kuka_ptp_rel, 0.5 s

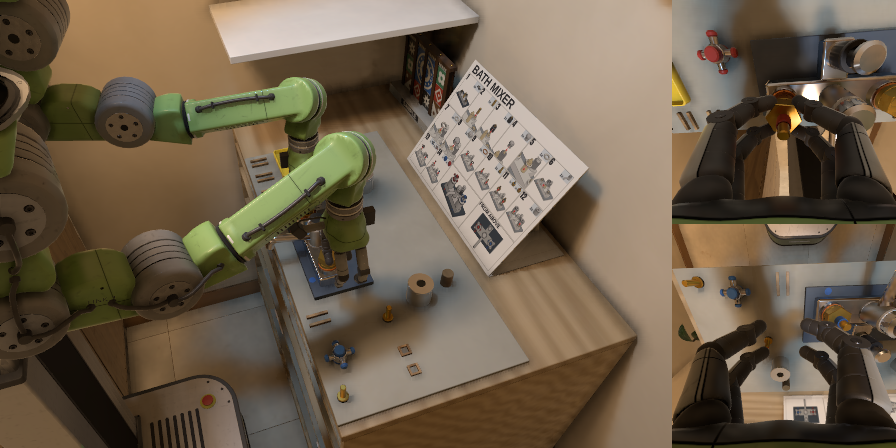R joints -12 -16 76 52 121 146 44, 488 -112 151, 0 0 -100, 0 100 0, 37, tips 18 -27 147, 18 26 147, -18 26 147, -18 -27 147. L joints -10 -23 95 24 40 -118 134, 487 128 105, 0 0 -100, -9 -100 0, 15, tips 19 16 144, 18 -15 144, -18 -16 145, -18 14 144. Torso joints 831. Base. Camera 280 -682 896, 22 66 -72, 95 -32 0

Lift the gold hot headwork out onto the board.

R: PTP_REL {A1 -2.51, A2 2.61, A3 -3.89, A4 2.40, A5 -2.40, A6 2.95, A7 14.16}
L: PTP_REL {A1 2.36, A2 -0.41, A3 -0.67, A4 6.75, A5 5.15, A6 -8.67, A7 -27.25}
L: GRIP(0.0)
SET_torso({t1 -0.9})
